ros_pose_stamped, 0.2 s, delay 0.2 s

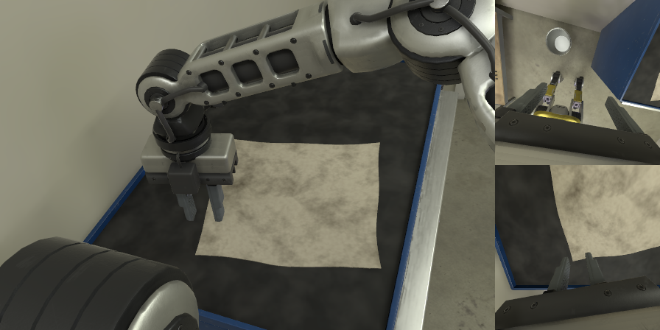R 524 -383 64, -1 0 -100, -97 -23 1, 30. L 338 -49 200, 0 0 -100, 0 -100 0, 110. Camera 240 2 557, 35 -66 -66, -92 -37 -12
right_pose: {position: {x: 0.5237, y: -0.3832, z: 0.0643}, orientation: {x: 0.785, y: -0.619, z: -0.003, w: 0.002}}
right_gripper: {position: 0.0300}
left_pose: {position: {x: 0.3385, y: -0.0488, z: 0.1998}, orientation: {x: 1.000, y: 0.001, z: 0.000, w: 0.000}}
left_gripper: {position: 0.1100}

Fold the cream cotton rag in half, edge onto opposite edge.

right_pose: {position: {x: 0.5318, y: -0.3856, z: 0.0453}, orientation: {x: 0.771, y: -0.636, z: 0.001, w: 0.000}}
left_pose: {position: {x: 0.3383, y: -0.0487, z: 0.1996}, orientation: {x: 1.000, y: 0.001, z: 0.000, w: 0.001}}
